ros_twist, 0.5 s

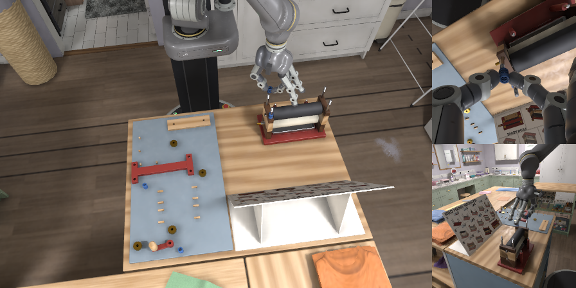R 425 241 227, 0 1 -100, 50 87 1, 10, tips 0 -18 175, 30 101 174, 0 15 177, -30 94 177. Base. Camera 1158 -5 1055, -54 4 -84, 13 99 -4

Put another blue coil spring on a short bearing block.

twist: {linear: {x: 0.000, y: -0.005, z: -0.019}, angular: {x: 0.07, y: -0.03, z: 0.00}}
gripper: {position: 0.000}
thumb: {thumb_x: 0.000, thumb_y: 0.000, thumb_z: 0.000}
index: {index_x: 0.000, index_y: 0.003, index_z: -0.001}
middle: {middle_x: 0.000, middle_y: 0.000, middle_z: 0.000}
ring: {ring_x: 0.000, ring_y: 0.000, ring_z: 0.000}
cmd_vel: {linear: {x: 0.000, y: 0.000}, angular: {z: 0.000}}
